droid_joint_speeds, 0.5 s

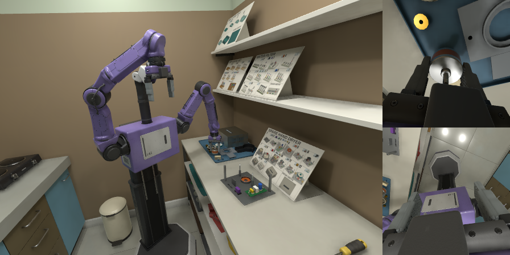R joints 169 8 51 60 60 -164 118, 351 -73 598, 0 0 -100, 0 -100 0, 94. L joints 159 23 -72 135 45 -24 16, 137 527 62, 0 0 -100, 87 49 0, 54. Torso joints 785. Base. Camera 975 -497 682, -70 65 -30, 70 71 -8

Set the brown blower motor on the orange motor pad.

[0.00, 0.01, 0.00, 0.00, -0.01, 0.01, -0.01, 0.00, -0.06, -0.26, 0.13, 0.06, 0.03, -0.17, 0.20, 0.53, 0.000, 0.000, 0.000, 0.000]
